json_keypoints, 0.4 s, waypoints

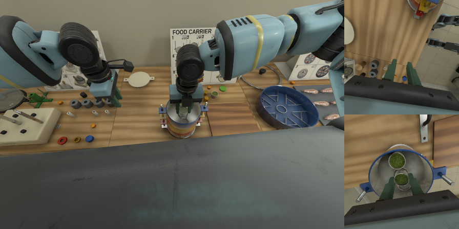R 392 -79 156, -8 0 -100, -4 -100 0, 37. L 432 173 202, 0 -1 -100, -100 0 0, 27. Base. Head -6 60. Camera 146 -7 559, 49 -5 -87, -10 -99 0
{"right": {"points": [400.9, -78.7, 276.0, 392.7, -50.2, 156.3, 390.6, -107.0, 156.4]}, "left": {"points": [431.8, 174.1, 322.0, 408.0, 173.3, 202.1, 455.5, 173.2, 202.0]}, "base": [0.0, 0.0, 0.000], "head": [-0.101, 1.051]}

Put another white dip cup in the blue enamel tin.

{"right": {"points": [401.4, -78.5, 273.0, 393.4, -51.5, 153.3, 391.4, -104.9, 153.3]}, "base": [0.0, 0.2, 0.000], "head": [-0.099, 1.050]}
